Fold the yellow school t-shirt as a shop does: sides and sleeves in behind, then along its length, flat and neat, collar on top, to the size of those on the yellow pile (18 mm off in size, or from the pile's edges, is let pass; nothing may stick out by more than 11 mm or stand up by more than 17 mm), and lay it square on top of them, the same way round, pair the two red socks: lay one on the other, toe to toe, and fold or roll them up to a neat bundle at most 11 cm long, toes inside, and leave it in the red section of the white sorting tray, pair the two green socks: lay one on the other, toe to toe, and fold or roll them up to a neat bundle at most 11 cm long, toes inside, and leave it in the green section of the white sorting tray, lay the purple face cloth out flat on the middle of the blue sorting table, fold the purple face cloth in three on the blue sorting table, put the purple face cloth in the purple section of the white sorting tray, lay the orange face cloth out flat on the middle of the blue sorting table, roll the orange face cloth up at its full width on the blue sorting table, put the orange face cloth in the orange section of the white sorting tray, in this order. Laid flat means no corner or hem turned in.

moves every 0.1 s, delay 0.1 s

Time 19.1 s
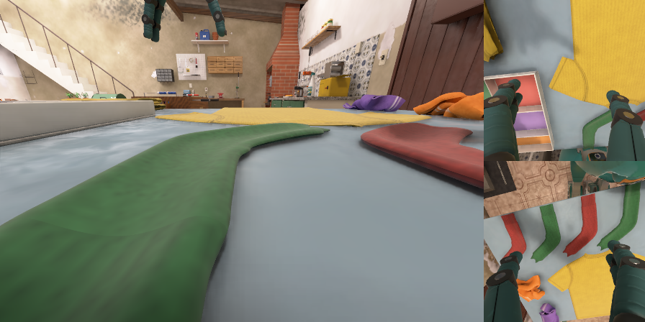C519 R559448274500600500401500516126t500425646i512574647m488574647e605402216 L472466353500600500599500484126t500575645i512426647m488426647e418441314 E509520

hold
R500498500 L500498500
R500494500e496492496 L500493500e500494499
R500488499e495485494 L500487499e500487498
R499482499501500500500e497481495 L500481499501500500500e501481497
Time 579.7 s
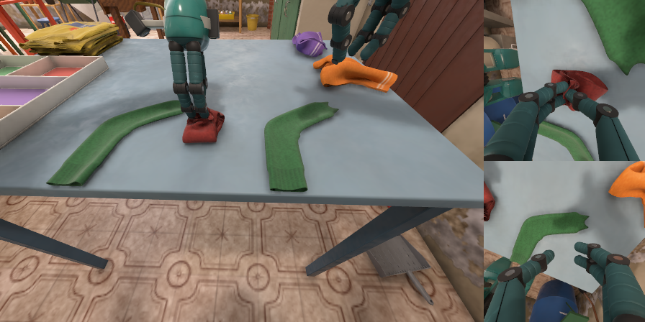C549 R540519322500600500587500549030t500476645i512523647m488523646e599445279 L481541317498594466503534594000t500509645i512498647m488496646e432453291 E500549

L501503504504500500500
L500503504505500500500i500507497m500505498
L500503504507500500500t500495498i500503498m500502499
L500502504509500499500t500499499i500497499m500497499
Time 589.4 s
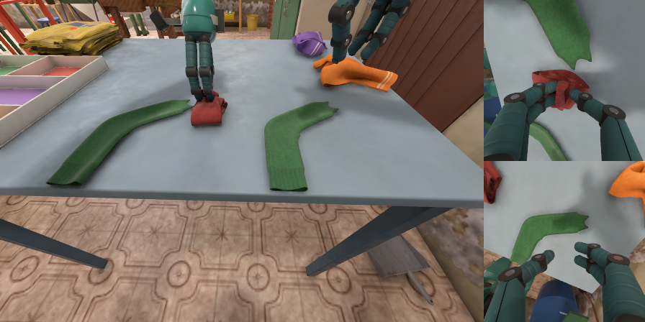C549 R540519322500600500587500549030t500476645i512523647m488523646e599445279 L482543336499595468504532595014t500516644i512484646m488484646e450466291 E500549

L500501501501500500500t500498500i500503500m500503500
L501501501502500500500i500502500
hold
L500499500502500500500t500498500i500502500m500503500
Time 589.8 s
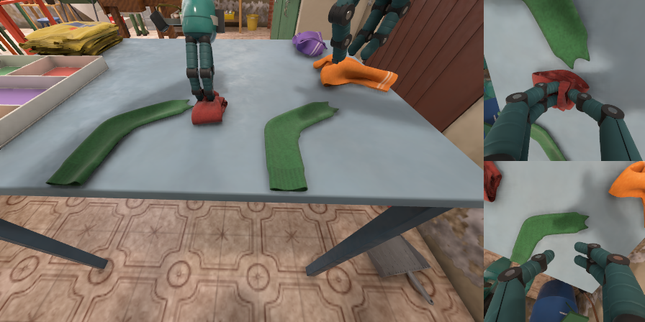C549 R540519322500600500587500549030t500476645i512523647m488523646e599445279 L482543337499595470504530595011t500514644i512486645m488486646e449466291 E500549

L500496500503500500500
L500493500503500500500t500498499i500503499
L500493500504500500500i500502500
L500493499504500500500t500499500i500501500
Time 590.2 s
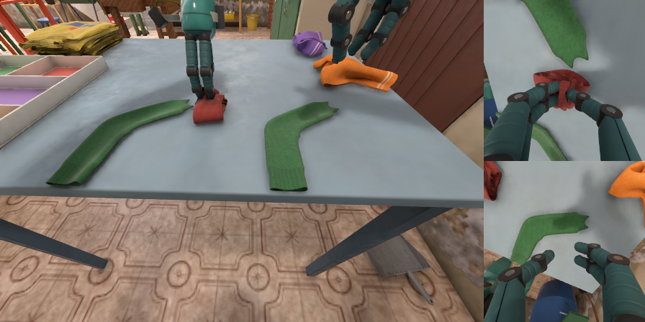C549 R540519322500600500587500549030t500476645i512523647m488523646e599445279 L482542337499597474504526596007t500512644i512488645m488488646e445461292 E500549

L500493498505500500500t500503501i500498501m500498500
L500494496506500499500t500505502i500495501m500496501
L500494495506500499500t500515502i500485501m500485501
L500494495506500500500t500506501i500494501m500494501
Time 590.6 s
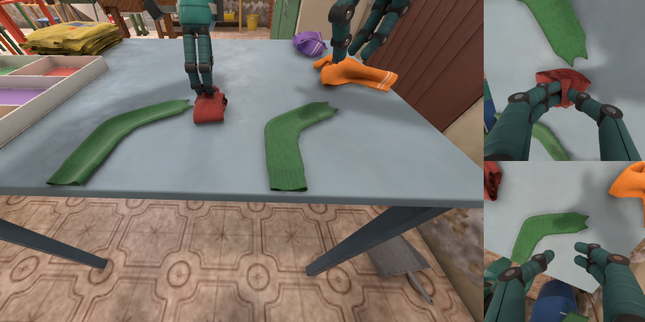C549 R540519322500600500587500549030t500476645i512523647m488523646e599445279 L482539336499598482504518598012t500515645i512486646m488486646e438454292 E500549

L500495495506500500500t500511500i500490500m500489500e490482498
L500494495506500500500t500503500i500497500m500497500e490481497
L500494495506500499500t500511500i500489500m500489500e490483497
L500494494506500499500t500503500i500496500m500497500e491486497
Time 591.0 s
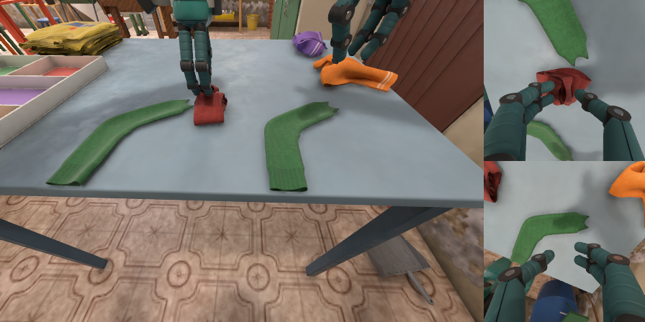C549 R540519322500600500587500549030t500476645i512523647m488523646e599445279 L482537334499600490504510599032t500525646i512476647m488476647e435448291 E500549

L500495494505500500500t500510500i500490500m500490500
L500498494t500503500i500497500m500497500
L499500494501500500500t500510500i500490500m500489500
L500500495502500500500t500503500i500497500m500497500
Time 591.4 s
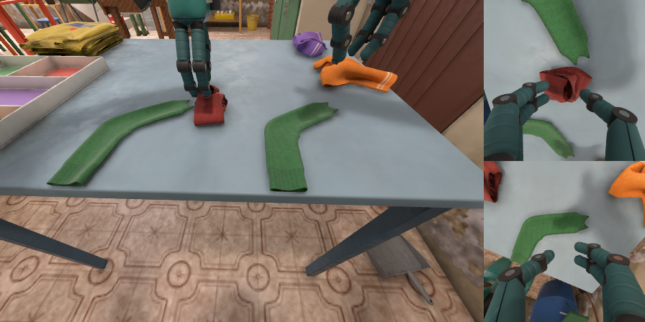C549 R540520322500600500587500549030t500476645i512523647m488523646e599445279 L482535332499600497504503600049t500533646i512468647m488468647e431443290 E500549

L501499495502500500500t500510500i500490500m500490500
L500499495502500500500t500516500i500484500m500484500
L500500497t500523500i500476500m500477500
L500500499t500524500i500475500m500476500
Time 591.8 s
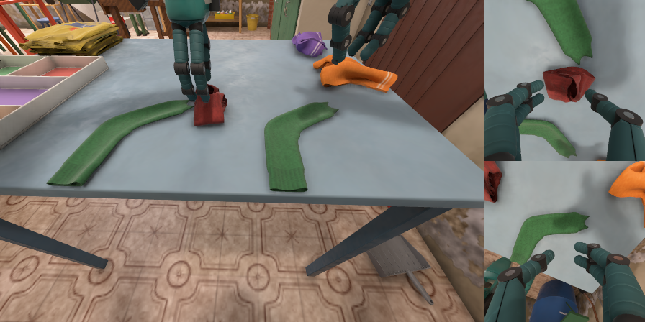C549 R540519322500600500587500549030t500476645i512523647m488523646e599445279 L482535330500600500504500600076t500547646i512454647m488454647e430441289 E500549

Li500483499m500483499
Lt500509499
Lm500497499
hold
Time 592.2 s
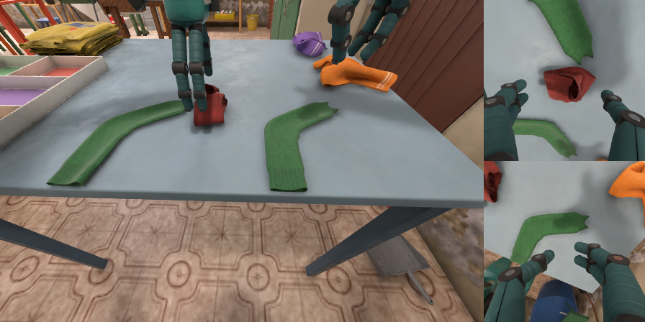C549 R540519322500600500587500549030t500476645i512523647m488523646e599445279 L482535330500600500504500600116t500567646i512434647m488434647e430441289 E500549

hold
L500500502t500490500i500506500m500506500
L500500505t500486500i500512500m500512500
L500500507i500512500m500512500
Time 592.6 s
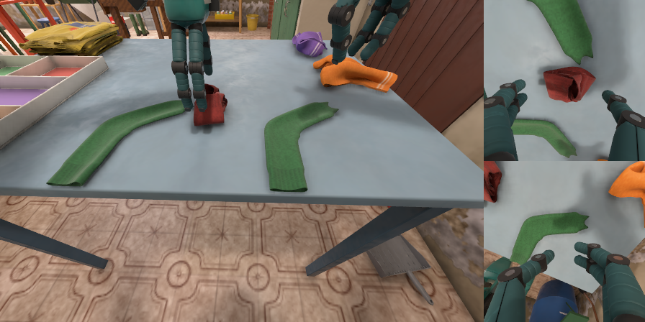C549 R540519322500600500587500549030t500476645i512523647m488523646e599445279 L482535330500600500504500600109t500563646i512437647m488437647e430441290 E500549

L500501509t500494500i500512500m500512500
L501502508t500497500i500512500m500512500
L501503506500499499500t500496500i500512500m500512500
L501503504t500495500i500512500m500512500
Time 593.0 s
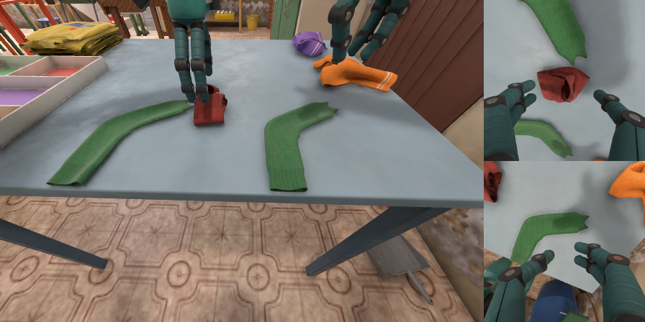C549 R540519322500600500587500549030t500476645i512523647m488523646e599445279 L482536333500600500504500600084t500554646i512452646m488452647e431443290 E500549

L500503502500500500500t500492500i500512500m500512500
L500505500t500491500i500512500m500512500
L500507500499500500500t500491500i500511500m500510500
L500507500t500491500i500505500m500505500
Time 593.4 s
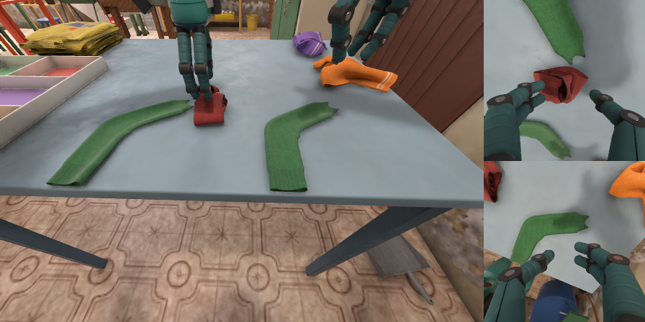C549 R540519322500600500587500549030t500476645i512523647m488523646e599445279 L482537334500600500504500600062t500545646i512466647m488466647e432445291 E500549

L500506499t500489500i500504500m500504500
L500506499t500496500i500501500m500501500
L500505499t500497499i500505499m500505499
Lt500497500i500501500m500501500
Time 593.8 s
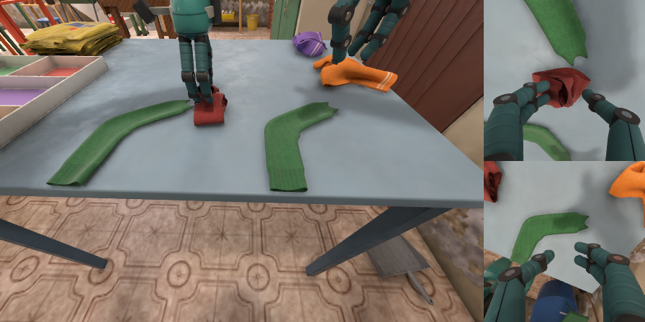C549 R540519322500600500587500549030t500476645i512523647m488523646e599445279 L482540334500600499504501600048t500536646i512470647m488470647e432447291 E500549

Lt500495500
hold
Lt500498500i500502500m500503500
Lt500496500m500502500
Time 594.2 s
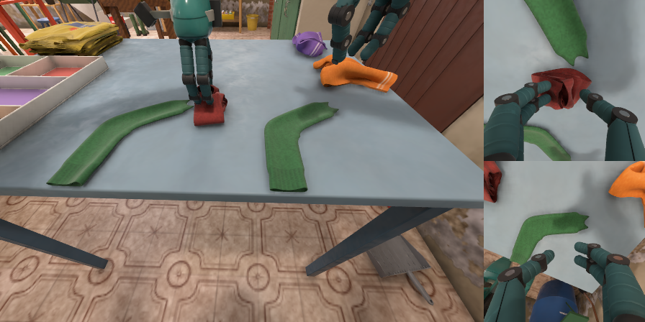C549 R540519322500600500587500549030t500476645i512523647m488523646e599445279 L482540334500600499504501600042t500531645i512472646m488472647e432447291 E500549

Lt500497500
Lt500494499i500504499m500504499
Lt500499500i500501500m500501500
Lt500496499i500503499m500504499
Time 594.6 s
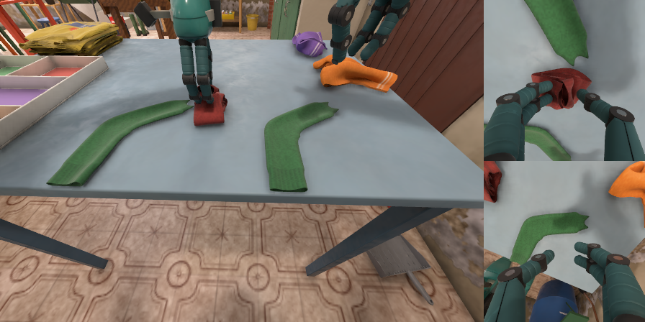C549 R540519322500600500587500549030t500476645i512523647m488523646e599445279 L482540334500600499504501600033t500526645i512476646m488476646e432447291 E500549

Lt500499500i500500501m500500501
Lt500496500i500502500m500502500
Lt500500501i500499500m500500501
Lt500497499i500503499m500503499
Lt500500501i500500501m500501500
Lt500496499i500503500m500503499
Lt500499501i500502501m500502501
Lt500498500i500502500m500502500
Lt500495499i500504499m500504499
Lt500498500i500502500m500501500
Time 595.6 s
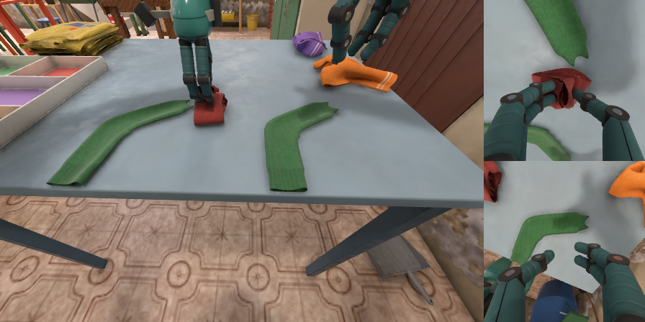C549 R540519322500600500587500549030t500476645i512523647m488523646e599445279 L482540334500600499504501600025t500521645i512479647m488479646e432447291 E500549

Lt500496499i500504499m500503499
L500500501t500501500i500500501m500499500
Lt500497499i500502499m500502499
Lt500500501i500500501m500499500
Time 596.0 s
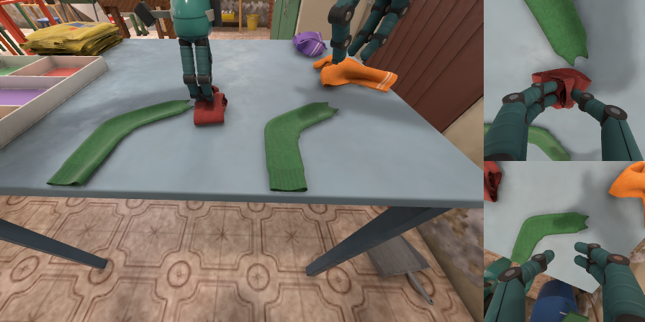C549 R540519322500600500587500549030t500476645i512523647m488523646e599445279 L482540334500600499504501600020t500519645i512481646m488481646e432447291 E500549

Lt500497499i500503499m500502500
Lt500499501i500503500m500502501
Lm500503501
L500501500t500499500i500501500m500499500
Lt500495498i500504499m500503499
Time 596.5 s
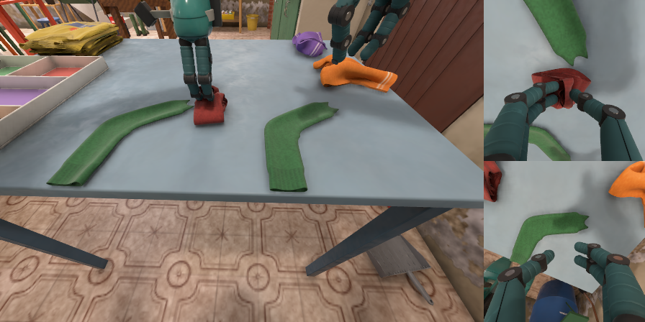C549 R540519322500600500587500549030t500476645i512523647m488523646e599445279 L482540334500600499504501600016t500517645i512484646m488483646e432447291 E500549

Lt500494498i500505499m500504499
hold
hold
Lt500497500i500502500m500502500
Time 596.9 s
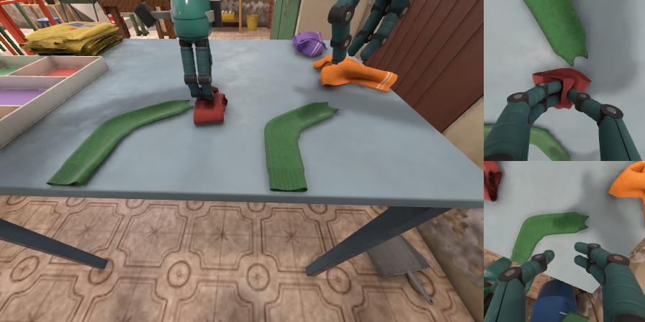C549 R540519322500600500587500549030t500476645i512523647m488523646e599445279 L482541334500600499504501600006t500511643i512489645m488487645e432447291 E500549

Li500502500
Lt500501502i500500501m500502501
Lt500502501m500500501
Lt500498499i500503499m500503499
Lt500495499i500504499m500504499
Lt500496499
hold
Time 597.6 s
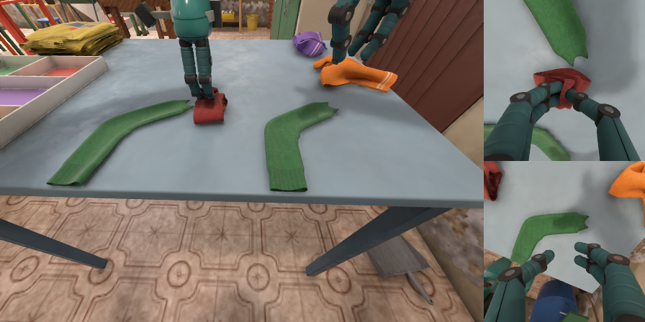C549 R540519322500600500587500549030t500476645i512523647m488523646e599445279 L482541334500600499504501600000t500508644i512492645m488490645e432447291 E500549

Lt500498500i500502500
Lt500499500i500501500
L500499500t500498499i500502499m500502499
L500496499501500500500t500497499i500503499m500503499
L501493497503500500500
L501490495504500500500
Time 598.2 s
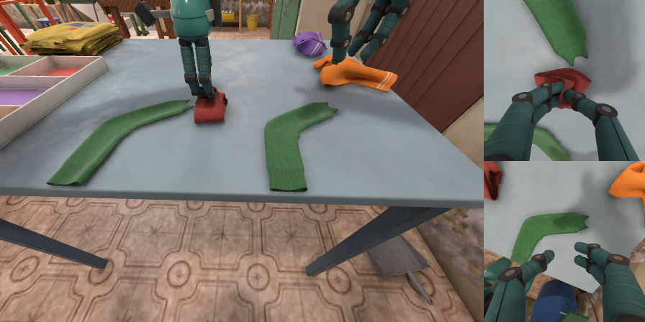C549 R540519322500600500587500549030t500476645i512523647m488523646e599445279 L482539334500600500504500600000t500506644i512493645m488492645e432445290 E500549

L501490493504500500500
L501491491504500500500
L500493489504500500500
L500494488503500500500
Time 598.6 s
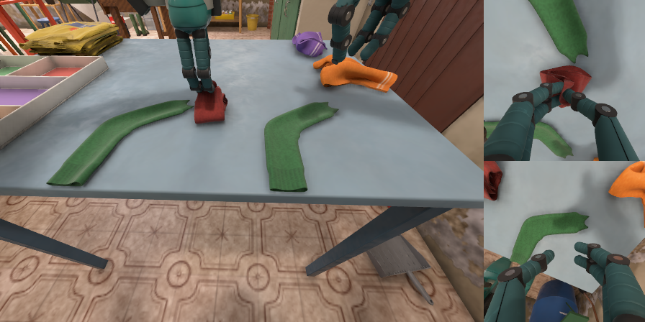C549 R540519322500600500587500549030t500476645i512523647m488523646e599445279 L483536331500600506504494600000t500506644i512493645m488492645e429439289 E500549

L500495486503500500500
L501496487503500500500
L501498487503500500500
L500501486504500500500
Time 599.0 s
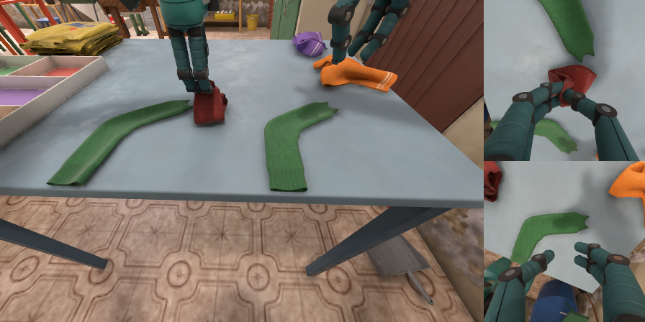C549 R540519322500600500587500549030t500476645i512523647m488523646e599445279 L483534325501599511504489599000t500506644i512493645m488492645e428434287 E500549

L500503485504500500500
L500503485503500500500
L500504486503500500500
L500504486503500500500
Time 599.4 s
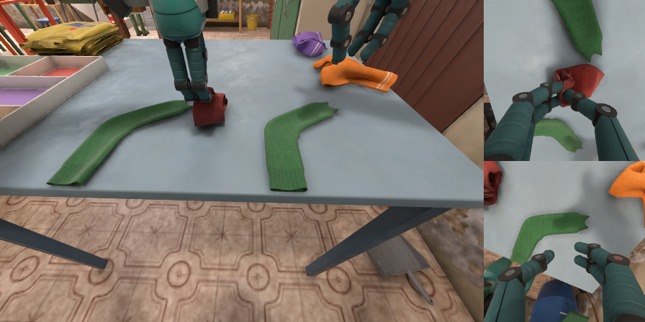C549 R540519322500600500587500549030t500476645i512523647m488523646e599445279 L483535319500599517504483599000t500506644i512493645m488492645e428431286 E500549

L501505487503500500500e506492498
L500506488504500500500
L501507488505500500500
L501509489504500500500
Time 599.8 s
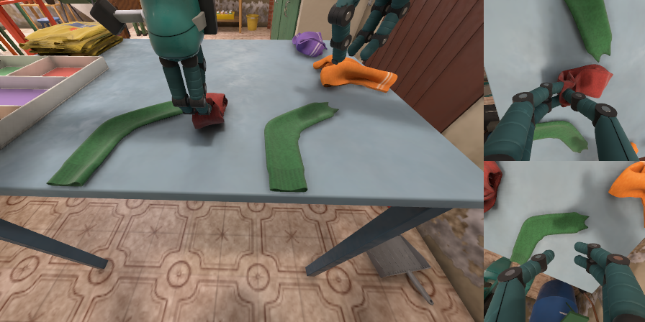C549 R540519322500600500587500549030t500476645i512523647m488523646e599445279 L483537314501597523504477597000t500506644i512493645m488492645e431428286 E500549

L501510489504500500500
L501510488504500500500
L501509488504500500500
L501509489504500500500e505505502
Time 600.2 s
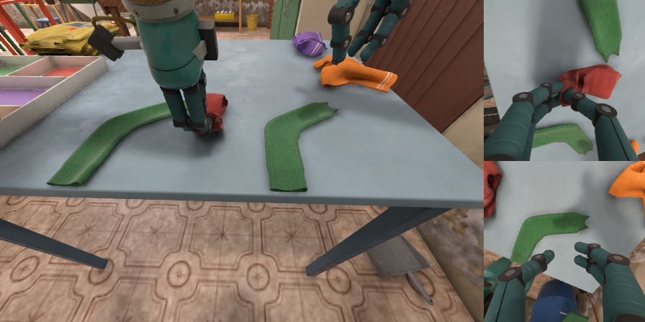C549 R540520322500600500587500549030t500476645i512523647m488523646e599445279 L483541309501596528504472596000t500506644i512493645m488492645e433430287 E500549

L500509490504500500500e505505503
L500508490503500500500e504507503
L500508489502500500500e502508503
L501504491e501504501
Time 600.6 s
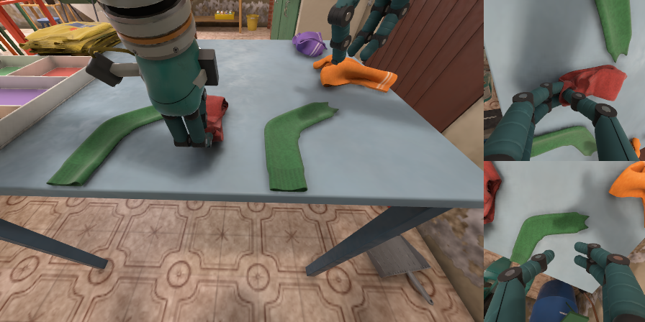C549 R540520322500600499587500549030t500476645i512523647m488523646e599445279 L483545304501594533503467594000t500506644i512493645m488492645e435433288 E500549

L500504491e501503501
L500503493e500503501
L499502495e499502501
hold
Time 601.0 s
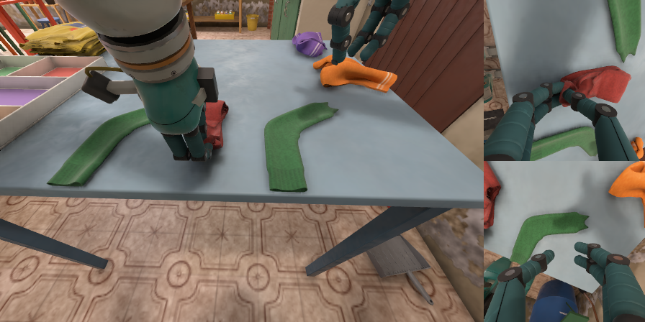C549 R540520322500600500587500549030t500476645i512523647m488523646e599445279 L483546301501594534503466594000t500506644i512493645m488492645e435434288 E500549

hold
hold
hold
L500500501496501500500
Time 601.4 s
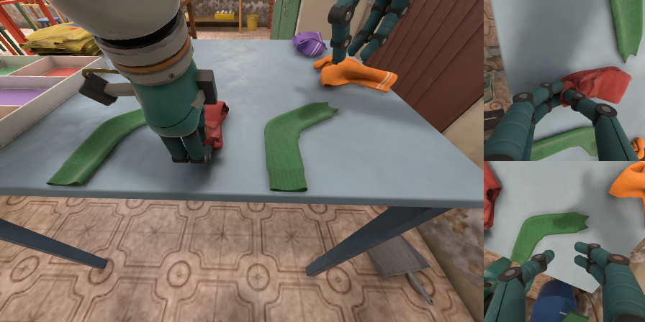C549 R540519322500600500587500549030t500476645i512523647m488523646e599445279 L483546301501594534503466594000t500506644i512493645m488492645e435434288 E500549

L500499501492501500500
L500499501490500500500t500499500i500501500m500501500
L500498501490500500500t500504501i500497501m500497501e500493498
L500496500492500500500t500507501i500494501m500495501e500493498
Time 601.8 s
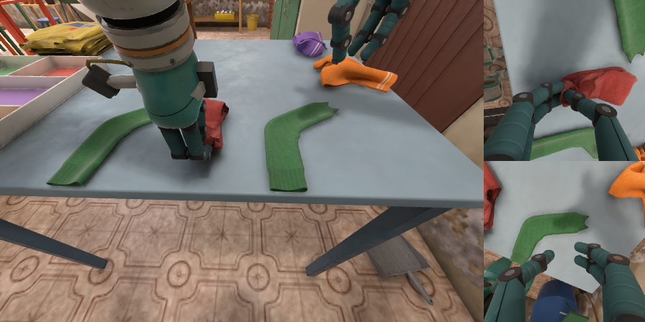C549 R540519322500600500587500549030t500476645i512523647m488523646e599445279 L483546301501597523504477597000t500506644i512493645m488492645e434432287 E500549

L500493500493500500500t500508501i500494501m500495501e498493497
L500491503494500500500t500505501
L500489505495500500500
L500490506495500500500
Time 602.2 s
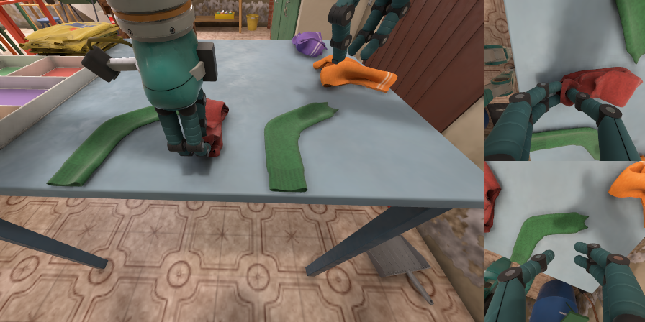C549 R540519322500600500587500549030t500476645i512523647m488523646e599445279 L483543302501599514504486599009t500514645i512487646m488487646e433430286 E500549

L501490507495500500500t500499500i500501500
L501494509495500500500t500499500m500501500
L500498512495500500500i500501500m500500501
L500501514495500500500m500501500
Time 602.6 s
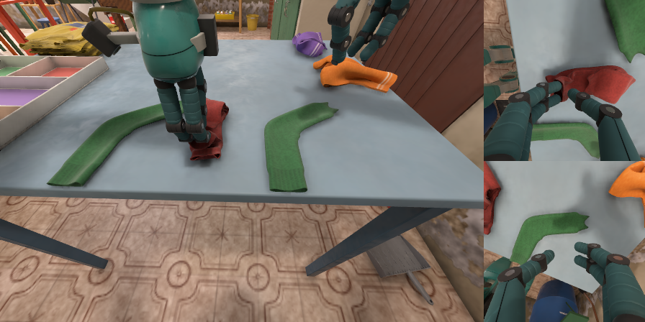C549 R540520322500600500587500549030t500476645i512523647m488523646e599445279 L484540305501600506504494600009t500513645i512488646m488487646e430431287 E500549

L500501513495500501500
L501504508498500500500e504505503
L501507504501500500500
L501509502503500500500
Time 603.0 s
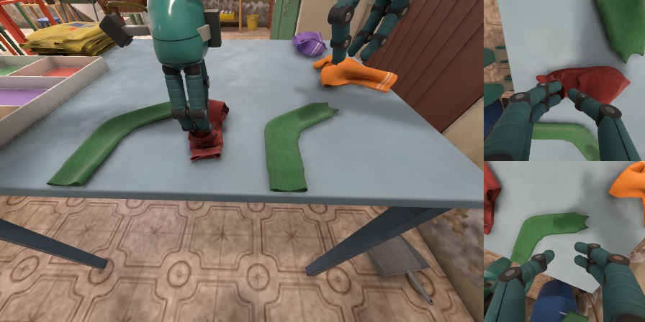C549 R540519322500600500587500549030t500476645i512523647m488523646e599445279 L484541309501600501504499600008t500513646i512488646m488488647e431434288 E500549

L501508502503500500500
L500508500502500500500
L499506500502500500500
L500505500
